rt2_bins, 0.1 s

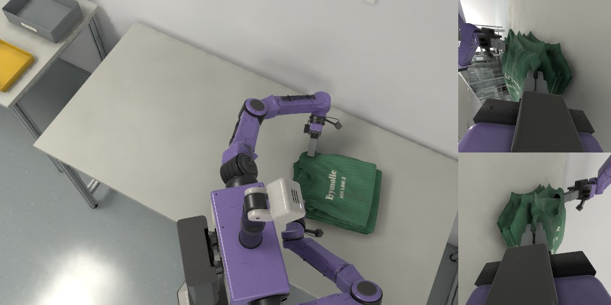R 315 203 882, 42 75 -51, 17 49 86, 8. L 413 407 882, -34 -79 -51, 29 43 -86, 6. Base. Camera -94 -371 2582, 9 44 -89, 98 -20 1

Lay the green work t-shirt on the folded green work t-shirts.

0 128 128 128 127 127 128 242 128 128 128 128 128 128 243 128 128 128
